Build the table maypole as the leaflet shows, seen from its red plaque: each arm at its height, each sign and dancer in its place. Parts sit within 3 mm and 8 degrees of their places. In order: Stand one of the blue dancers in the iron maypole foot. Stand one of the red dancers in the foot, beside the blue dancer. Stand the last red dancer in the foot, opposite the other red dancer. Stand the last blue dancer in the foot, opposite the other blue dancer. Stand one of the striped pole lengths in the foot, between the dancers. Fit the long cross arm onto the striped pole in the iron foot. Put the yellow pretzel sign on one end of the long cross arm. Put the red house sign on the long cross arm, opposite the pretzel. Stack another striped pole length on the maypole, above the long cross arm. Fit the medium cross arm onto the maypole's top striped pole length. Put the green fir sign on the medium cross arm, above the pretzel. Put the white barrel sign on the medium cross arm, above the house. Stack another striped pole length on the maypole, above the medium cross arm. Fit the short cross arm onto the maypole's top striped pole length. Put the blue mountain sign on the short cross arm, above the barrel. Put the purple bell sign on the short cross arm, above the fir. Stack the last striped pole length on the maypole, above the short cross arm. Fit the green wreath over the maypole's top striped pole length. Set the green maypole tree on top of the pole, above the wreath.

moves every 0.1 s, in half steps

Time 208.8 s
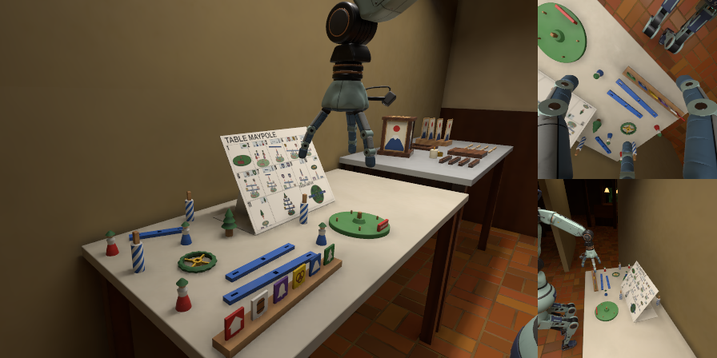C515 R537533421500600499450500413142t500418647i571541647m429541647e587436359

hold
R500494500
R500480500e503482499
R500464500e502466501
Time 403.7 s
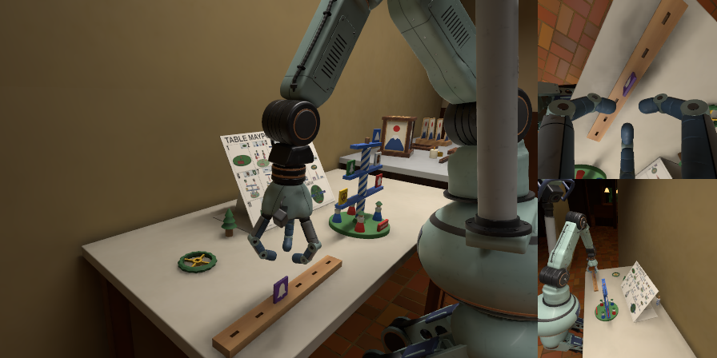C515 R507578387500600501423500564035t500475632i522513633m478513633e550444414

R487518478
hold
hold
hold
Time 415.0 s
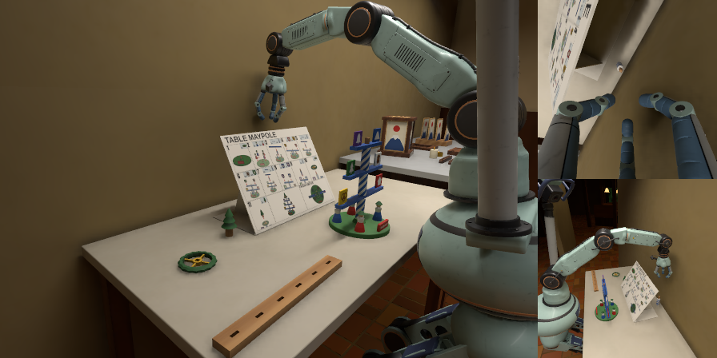C515 R498527556488599511427484566040t500472647i524514646m476514646e563458483

R490568506
R492576506
R495580503
R498580501
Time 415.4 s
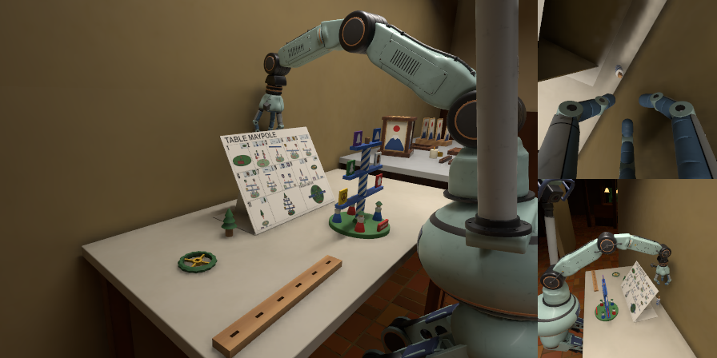C515 R497543557488599511427484566040t500472647i524514646m476514646e560463485

R500580500
R500580500
R500578500
R500570500
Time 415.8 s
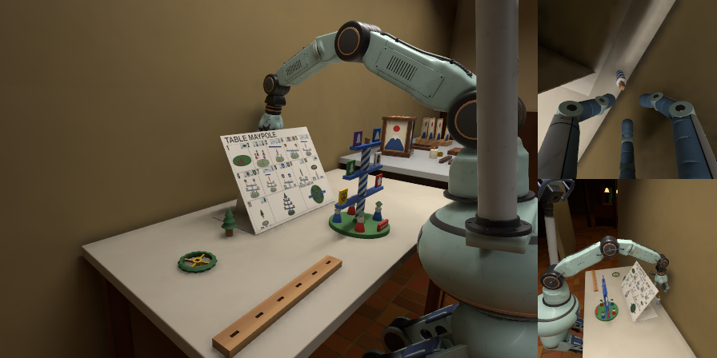C515 R497560557488599511427484566040t500472647i524514646m476514646e558468488

R500556500
R500538500
R500520500
hold
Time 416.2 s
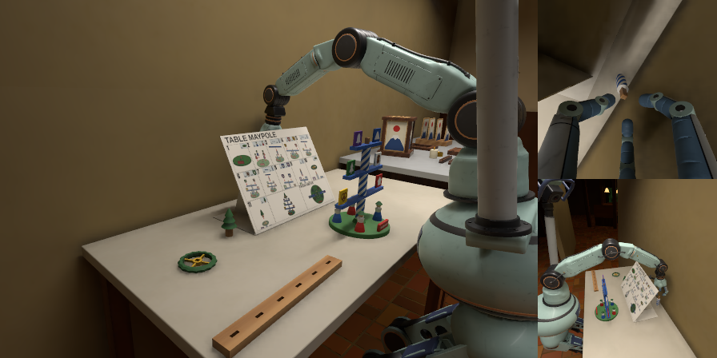C515 R497567557488599511427484566040t500472647i524514646m476514646e557472489

hold
hold
R502520500t500503499i497499499m503498499
R502540500499500498500t500506498i493496498m507496498
R501550502t500502500i498499500m502499500
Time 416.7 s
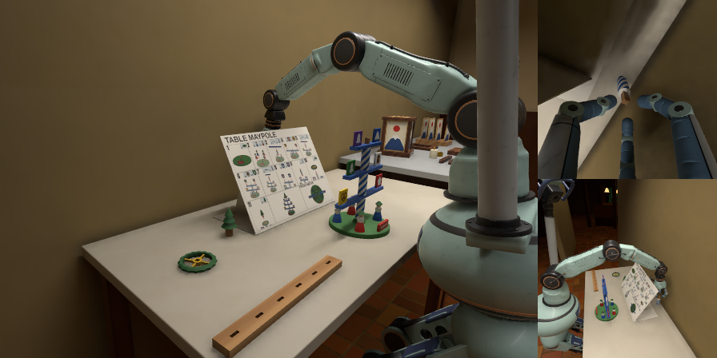C515 R497573557489599510427485566032t500476645i520512645m479512645e556474490

R500552502t500504499i495497499m505497499
R500552500t500498501i503502501m497502501
R500548500t500498501
R500540500i504502501
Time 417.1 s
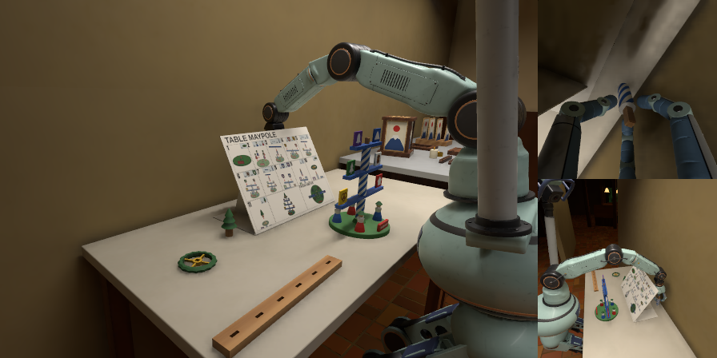C515 R497584557489599510427485566035t500475646i521513646m478513646e554481492

R500528500m498501501
hold
R500504500
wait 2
Rt500505500i496498500m505497500
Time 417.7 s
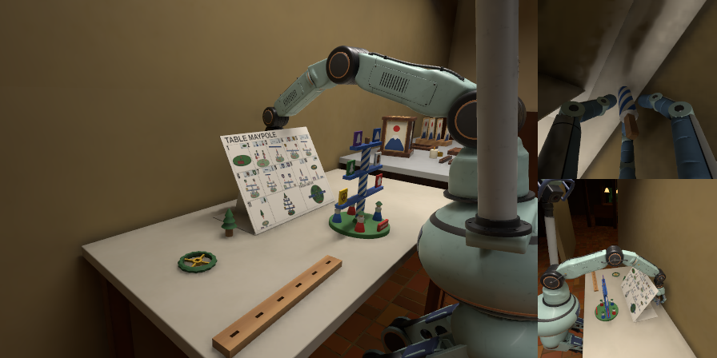C515 R497586557489599510427485566037t500474647i523513646m477514647e554483493

hold
Rt500505500
Rt500505500i496498500m505497500
Rt500505500i496498500m505497500
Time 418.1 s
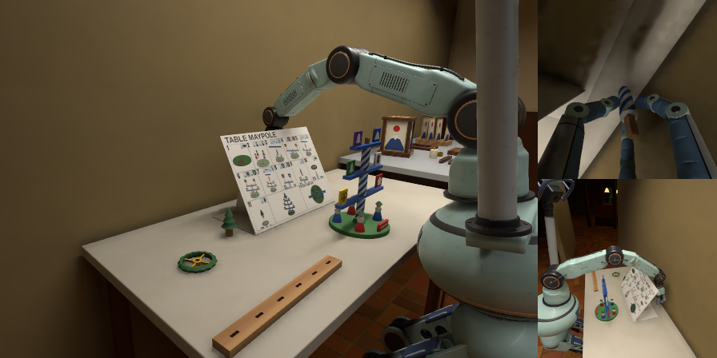C515 R497586557489599510427485566026t500480647i519511646m482511647e554483493

Rt500505500i496498500m505497500
Rt500501500i499499500m505497500
Rt500504498i496497498m505497497
Rt500508496i490494495m510494494
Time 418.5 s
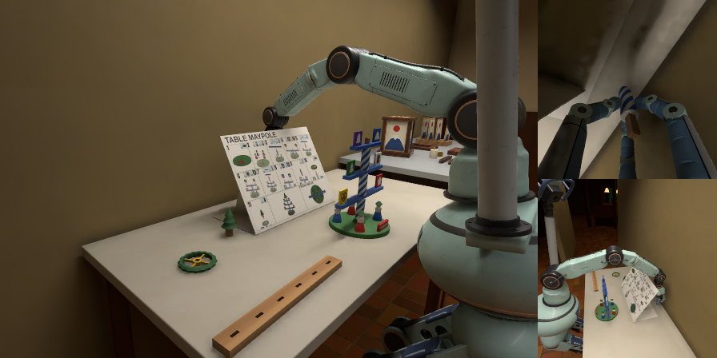C515 R497586557489599510427485566021t500482647i517510647m485509648e554483493

Rt500512494i485492492m513492491
R500498500
R500492500i487493493m512493493
R500484500
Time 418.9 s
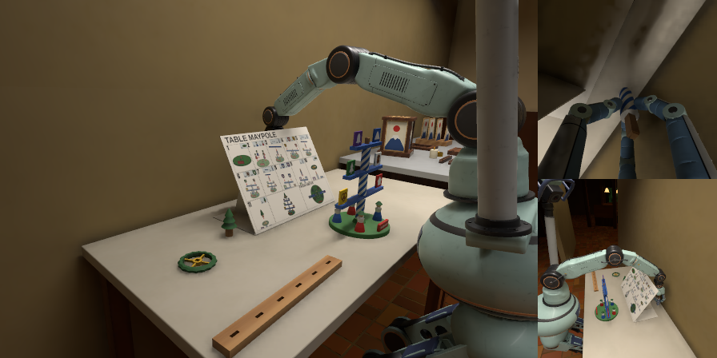C515 R497586557489599510427485566019t500483646i516510646m486508646e554483492

R500470500i487492493
R500454500
R500430500
R500412500
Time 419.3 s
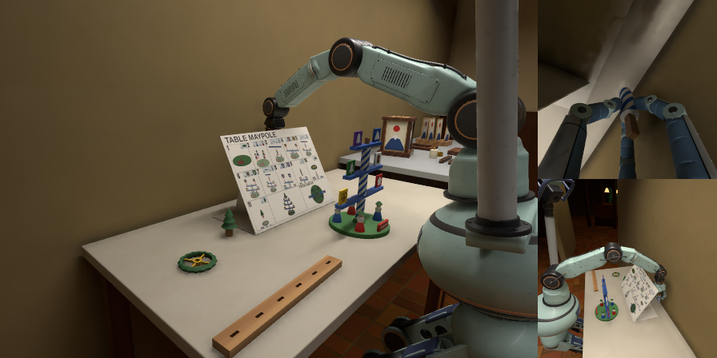C515 R497576557489599510427485566019t500483646i516509646m486508646e556477491

R500404500
R500402500
R502404500
R502404500
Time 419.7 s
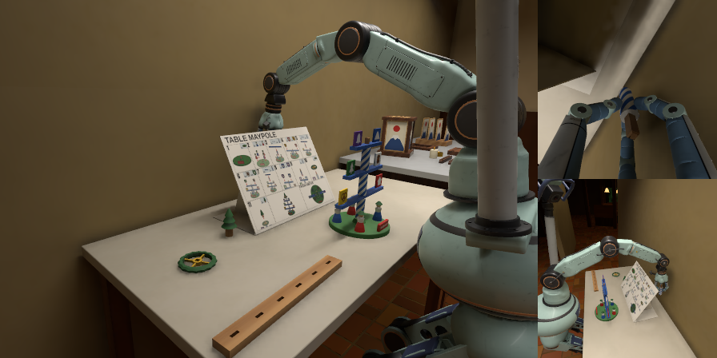C515 R497554557489599510427485566019t500483646i516509646m486508646e559467487

R500404498
R500406498
R509408490
R520412478
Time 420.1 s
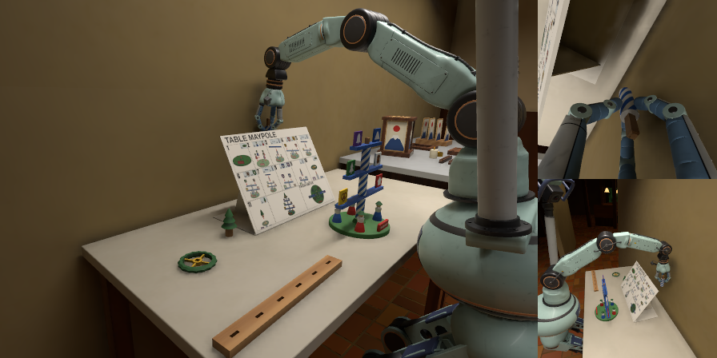C515 R498534556489599510427485566019t500483646i516509646m486508646e561460484

R531420467
R540424456
R546428450
R551436447
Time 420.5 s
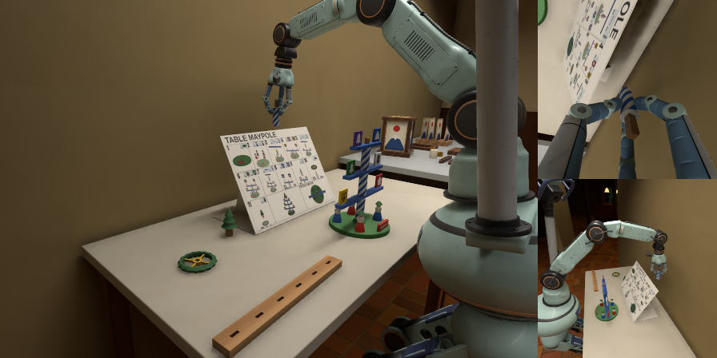C515 R506517547489599511427484566019t500483646i516509646m486508646e569446475

R556454442
R560470435m512494494
R563484429
R565492430497498497500
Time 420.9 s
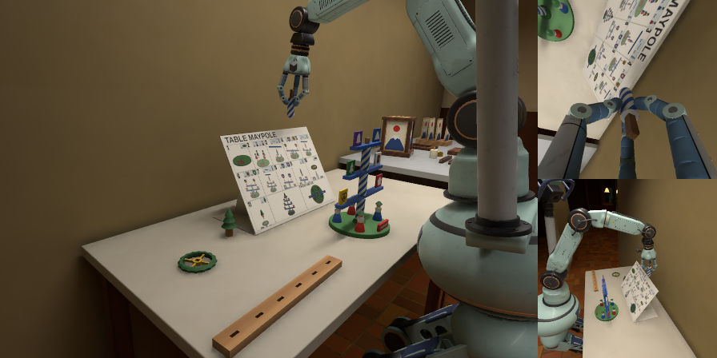C515 R519510534488599511427484566019t500483646i516509646m486508646e581432461

R565498430
R566500428
R566500428
R565498430
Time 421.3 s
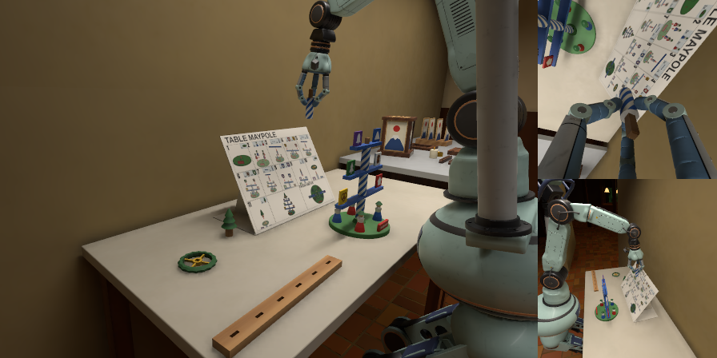C515 R533509518489599510426485566019t500483646i516509646m486508646e593424447

R565498430
R568500428
R568500428499498498500
R566498428
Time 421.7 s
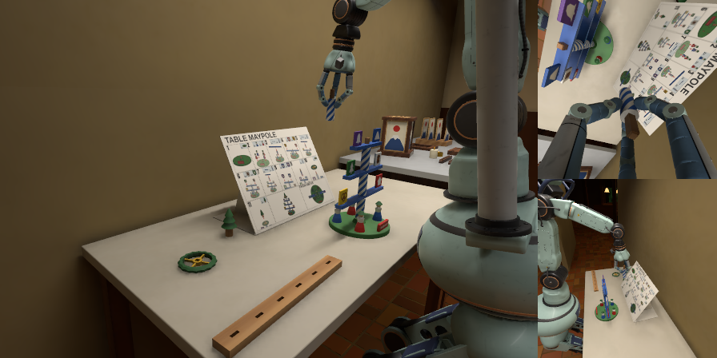C515 R548509503489599510426485565019t500483646i516509646m486508646e605419432

R566498428
R565502430
R565508432497500497500
R559514437
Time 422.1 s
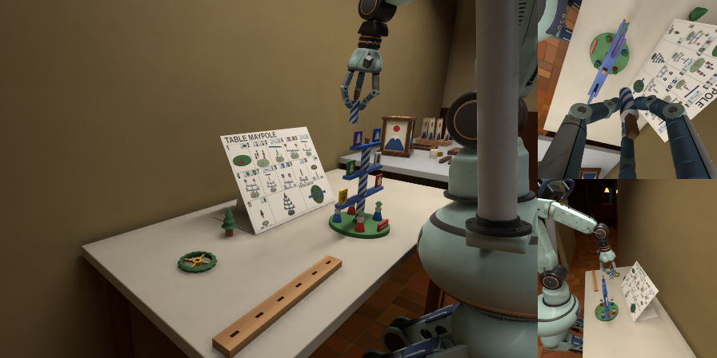C515 R562510487490599509425486565019t500483646i516509646m486508646e618420415

R542524455
R523530475
R509522490i487491493m511494495
hold
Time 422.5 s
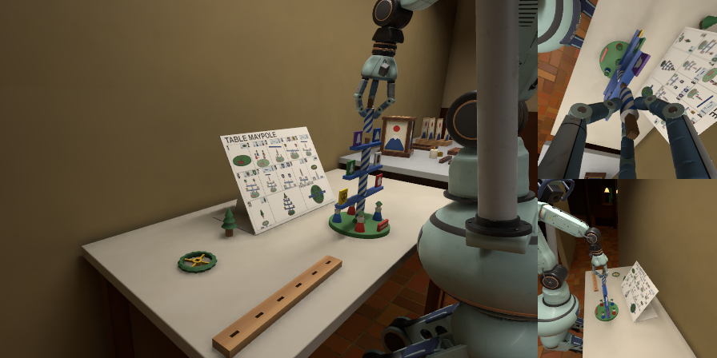C515 R568515480490599509425487565019t500483646i516509646m486508646e622421409

hold
hold
R500502500500498500500
R500506500498496500500
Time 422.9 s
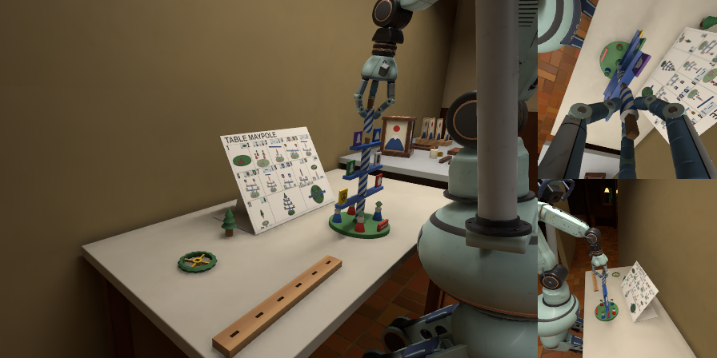C515 R568515480491599508425487565019t500483646i516509646m486508646e622421410

R500510498496496501500
R500512498498496501500
R502512499498496500500
R502512500
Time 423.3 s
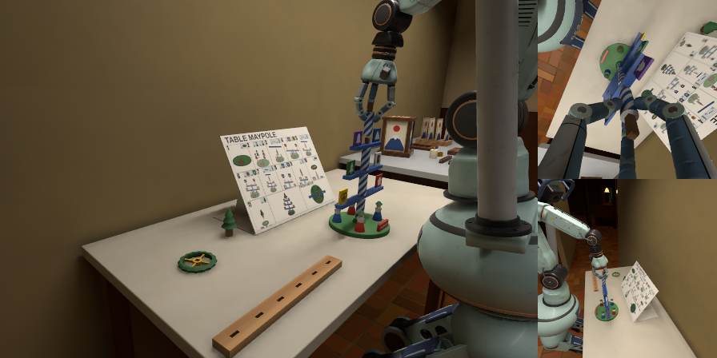C515 R569518480490599506423489563019t500483646i516509646m486508646e620420411

R500510500
R500510500
R500512500
R500512500
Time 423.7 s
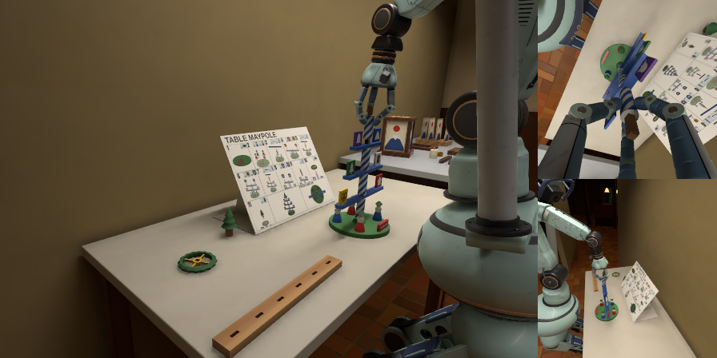C515 R569520480490599506423489563019t500483646i516509646m486508646e619420412

R500510500
R500510500
R500510500
R500508500
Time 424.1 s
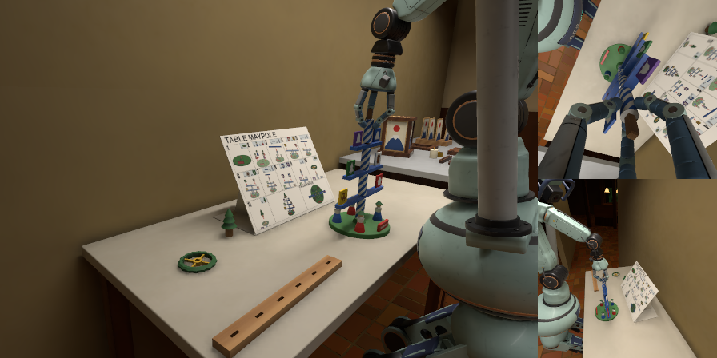C515 R569522480490599506423489563019t500483646i516509646m486508646e619420413

R500506500
R500504500
R500504500
hold
R500500500
hold
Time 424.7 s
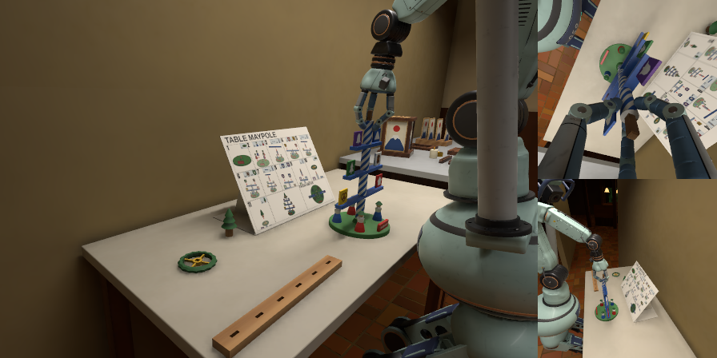C515 R569523480490599506423489563020t500483647i517510646m485509647e618420413

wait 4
Rt501509496i489492494m509495496
Rt500504499i495497498m504498499
Rt500499500i501500500m499500500
Rt500497500i502501500m498501500
Rt500495500i504502500m496502500
Rt500492500i506504500m493504500
hold
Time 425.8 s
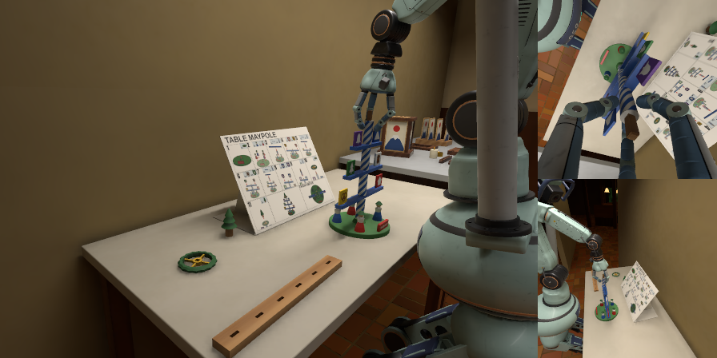C515 R569523480490599506423489563031t500476647i521512646m481511647e618420413

Rt500496500i502501500
R500498500
R500476500
R500448500
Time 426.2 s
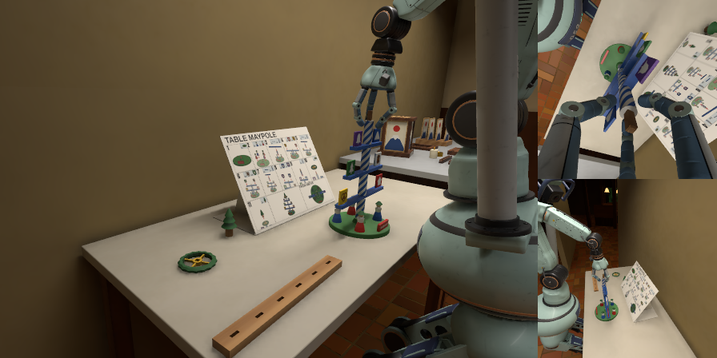C515 R569520480490599506423489563036t500474647i522513646m478513647e619420412

R495428497
R487418493
R468444481498504500500
R444484469498506500500
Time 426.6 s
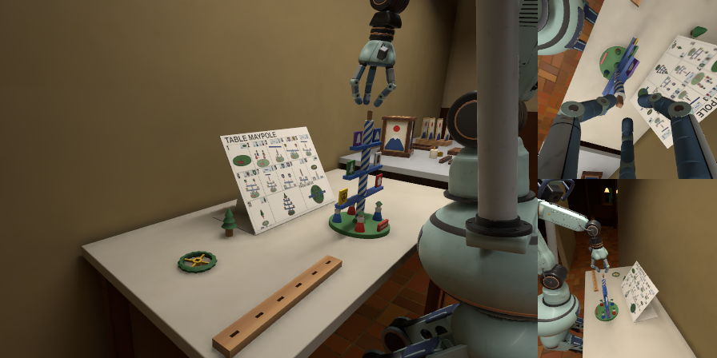C515 R564506477491599506424489564036t500474647i522513646m478513647e624421409

R425520460498506500500
R418540457498506500500
R417552454496508499500
R415558454496508499500
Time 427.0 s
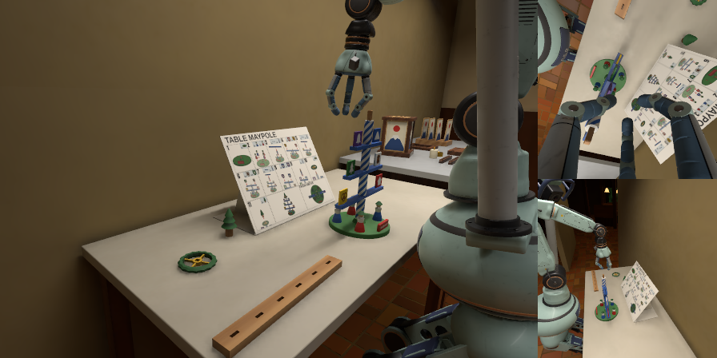C515 R546515468493600505428491569036t500474647i522513646m478513647e623419424

R415560454498506500500
R417560454498506501500
R419560453496508501500
R419560455496508501500
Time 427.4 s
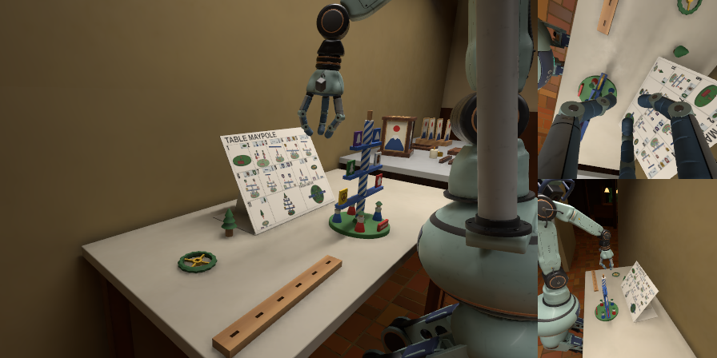C515 R529527458495600504431493573036t500474647i522513646m478513647e607420435

R417562454498508501500
R417560454498506501500
R417560452496506499500
R417560454496508499500
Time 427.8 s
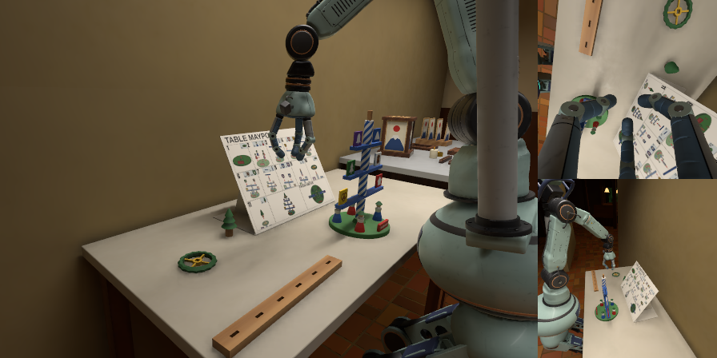C515 R511540448496600503435495576036t500474647i522513646m478513647e585424439

R417560454498508501500
R419560455498508501500
R417562454498506500500
R419560455498506500500
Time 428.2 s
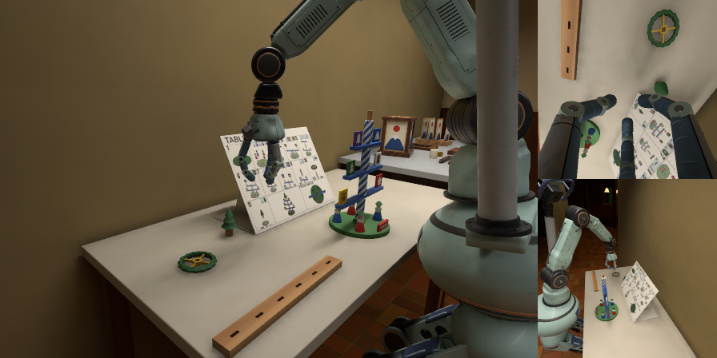C515 R493553438498600502440497580036t500474647i522513646m478513647e564433438

R419560455498508501500
R418560457498508501500
R418560457498508500500
R419560455498508500500
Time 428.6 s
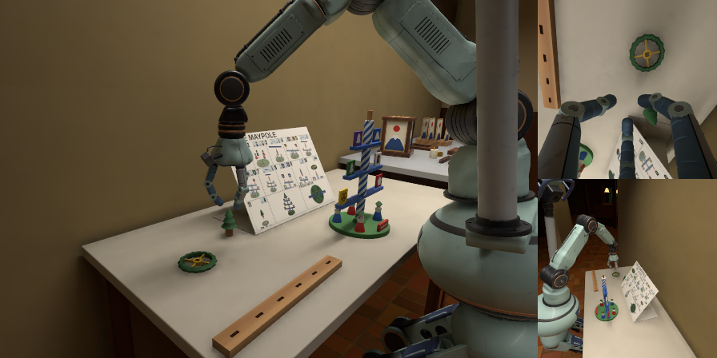C515 R476565428499600501445499583036t500474647i522513646m478513647e547447434

R420558457498506500500
R424558458498506500500
R439548466498506501500
R453536474
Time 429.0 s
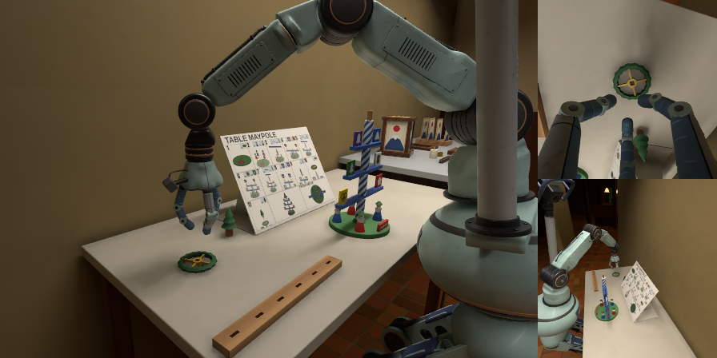C515 R461576420500600500448500586036t500474647i522513646m478513647e533463429

R474520487500502502500
hold
hold
hold
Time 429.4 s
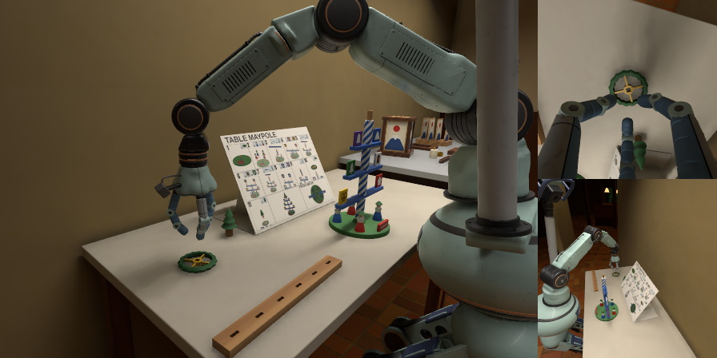C515 R459577419500600500449500586036t500474647i522513646m478513647e531467428

R500528502t500504500i498499500m503498500
R501556502t500503499m503498499
R502572500t500506498i493496498m508495497
R502576500t500501500i499499500m502499500
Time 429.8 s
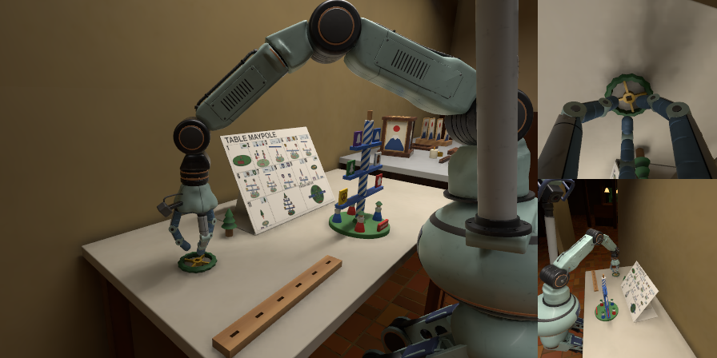C515 R459590419500600500449500586026t500478645i519511645m482510645e528473428

R500560500t500505499i495497498m505497498
R500542500t500499501i500500501m499500501
R500520500t500504499i494497498m506497498
Rt500500501i500501500m500500501
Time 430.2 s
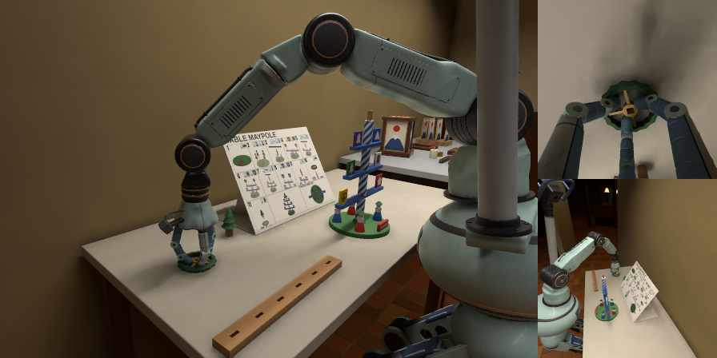C515 R459597419500600500449500586023t500481645i517509645m484509645e526479428

Rt500503499i495498498m505498498
Rt500504498i493497497m507497497
Rt500504499i493497498
Rm506498498
Rt500501500
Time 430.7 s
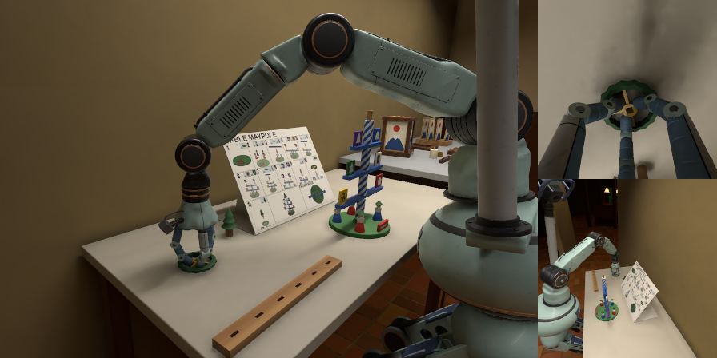C515 R459597419500600500449500586018t500485644i517508645m484507645e526479428

hold
hold
R502496500
R506486501
R509472504498502500500
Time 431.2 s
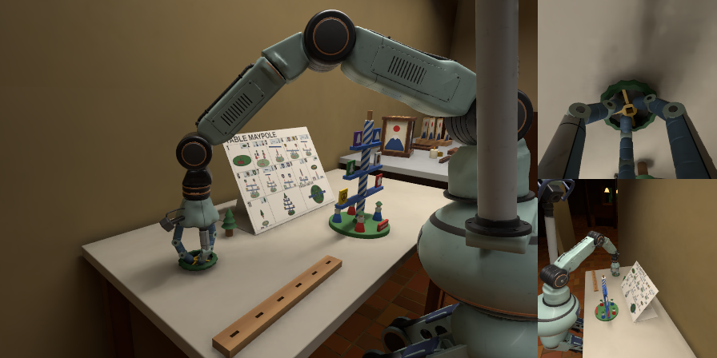C515 R460595419500600500449500586018t500485644i517508645m484507645e526477428

R516460508
R534442519500504500500
R556430531500508500500
R569426538500510500500
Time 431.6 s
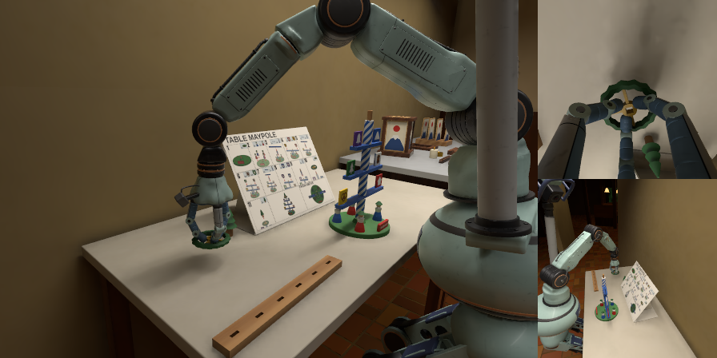C515 R469582424499600499453500588018t500485644i517508645m484507645e533464431

R574428541500510498500
R574432541500510498500
R574434541500510498500
R575434540500508498500
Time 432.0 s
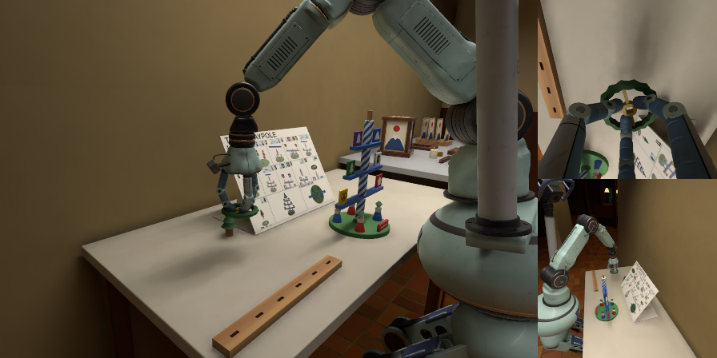C515 R485567433499600500460500591018t500485644i517508645m484507645e547447436

R574432541500508498500
R574432541501510496500
R574432541499510496500
R575432540499510498500
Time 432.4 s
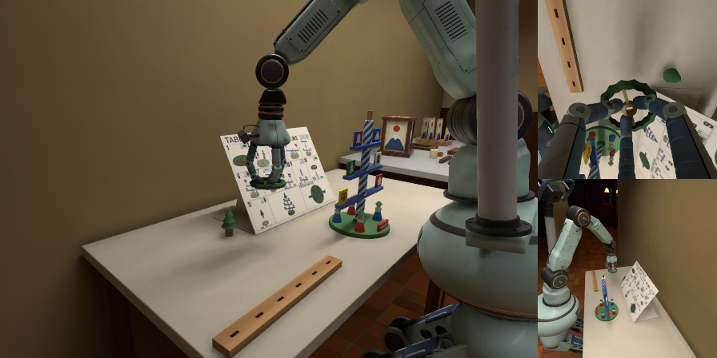C515 R501553442499600499466500594018t500485644i517508645m484507645e564434440

R574432541500510498500
R576430542500510498500
R575432540500510498500
R575432540500510498500
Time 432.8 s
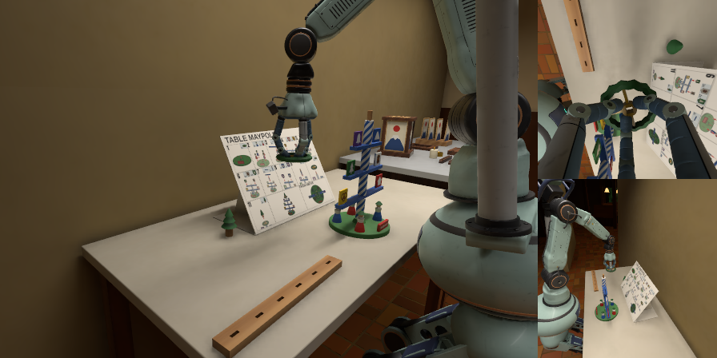C515 R517538451499600499473500596018t500485644i517508645m484507645e585424440

R574432541500510498500
R574434541500508498500
R574432541500510498500
R574432541501510496500
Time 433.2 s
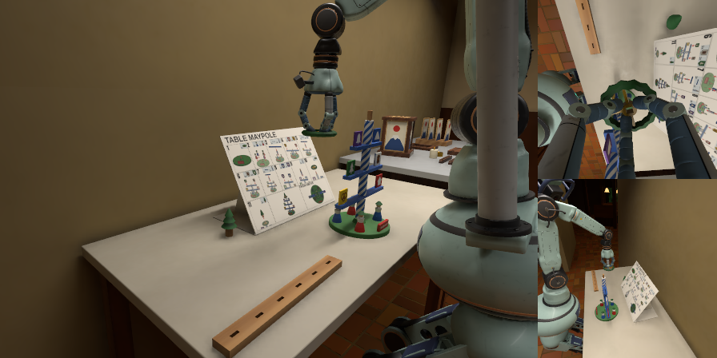C515 R533523459498600499480500598018t500485644i517508645m484507645e604420436

R576430542501510496500
R576432542500510498500
R576434542500510498500
R578440542501510496500
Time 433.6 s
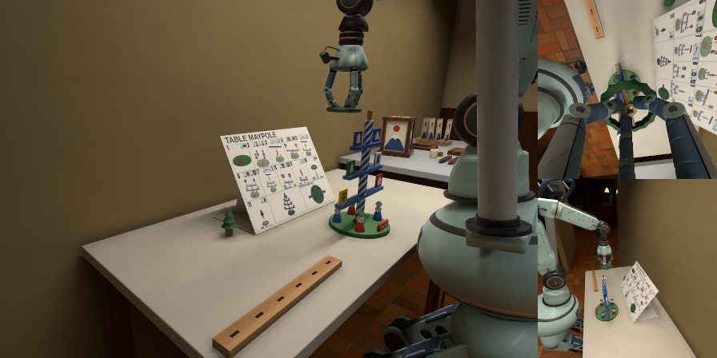C515 R549509468499600499487500599018t500485644i517508645m484507645e619419426

R581448545501510496500
R583466548500510498500
R579488545500510498500
R554514530501508496500
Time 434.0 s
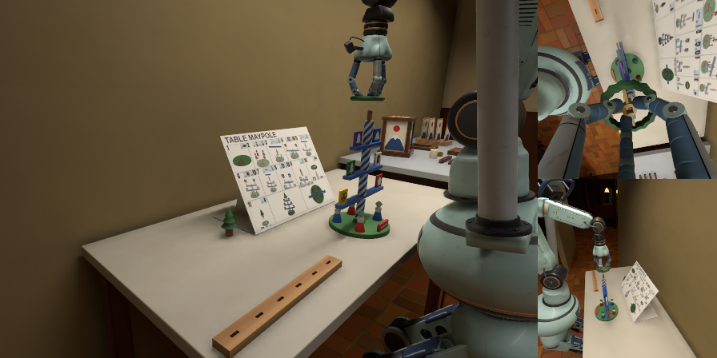C515 R566504477499600499494501600018t500485644i517508645m484507645e622420414

R529528516
R508522508
hold
R500500500
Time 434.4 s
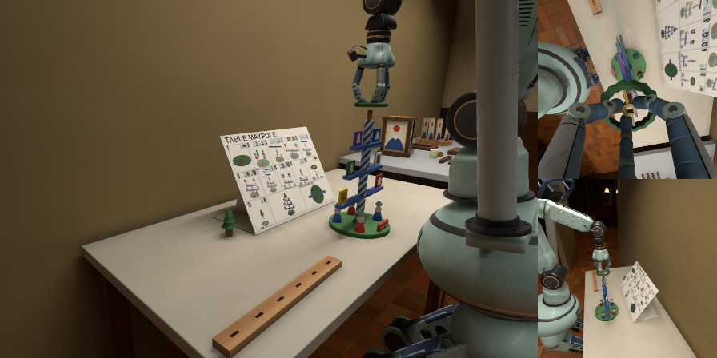C515 R568507479500600499495501600018t500485644i517508645m484507645e620420414

hold
hold
R500502502
R501504502502500500500
R501506502
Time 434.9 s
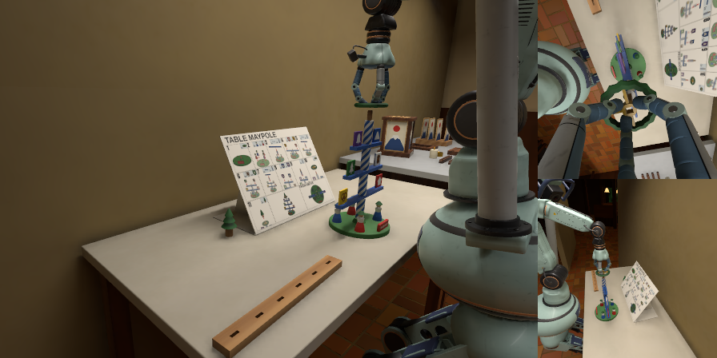C515 R568508479500600500495500600018t500485644i517508645m484507645e620420414

R500506500502498500500
R500508500
R500510500
R500512500
